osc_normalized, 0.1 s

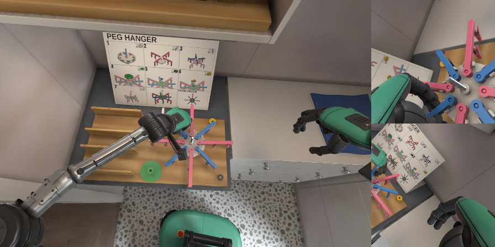R 452 -68 348, -1 -1 -100, 87 50 -2, 40, tips 15 19 124, 23 74 125, 7 74 125, -10 41 66, -22 39 60. L 503 250 112, 6 10 -99, -79 61 2, 6, tips 15 -38 124, 23 -58 125, 9 -58 125, -10 -43 56, -22 -42 51. Base. Camera 256 215 747, 40 2 -92, 18 -98 6

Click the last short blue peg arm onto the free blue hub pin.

[0.000, 0.000, 0.000, 0.000, 0.000, 0.000, 0.17, 0.000, 0.000, 0.000, 0.000, 0.000, 0.000, 0.000, 0.000, 0.000, 0.000, 0.000, 0.000, 0.000, 0.000, 0.000, 0.001, 0.002, -0.004, 0.083, -0.061, 0.006, 1.00, 0.000, 0.000, 0.000, 0.000, 0.000, 0.000, 0.000, 0.000, 0.000, 0.000, 0.000, 0.000, 0.000, 0.000, 0.000, 0.000, 0.000, 0.000]
